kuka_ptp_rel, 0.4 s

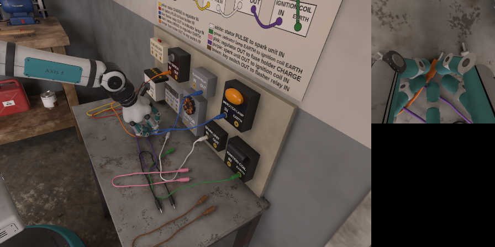R joints 17 6 104 2 43 105, 620 -162 30, 43 -11 -90, -51 -85 -14, 21, tips 0 -19 145, 17 -5 145, 11 16 145, -10 14 145, -17 -5 145. Torso joints 347. Base. Camera 216 -711 553, 59 55 -59, 71 -70 5

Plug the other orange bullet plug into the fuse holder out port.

PTP_REL {A1 -0.03, A2 0.83, A3 0.01, A4 0.01, A5 -0.84, A6 0.01}
GRIP(19.4)
SET_thumb({thumb_x 0.0, thumb_y 2.0, thumb_z 0.2})
SET_index({index_x -3.0, index_y 1.5, index_z 0.4})
SET_middle({middle_x -1.5, middle_y -3.9, middle_z 0.4})
SET_ring({ring_x 2.4, ring_y -2.2, ring_z 0.4})
SET_little({little_x 2.5, little_y 0.6, little_z 0.4})
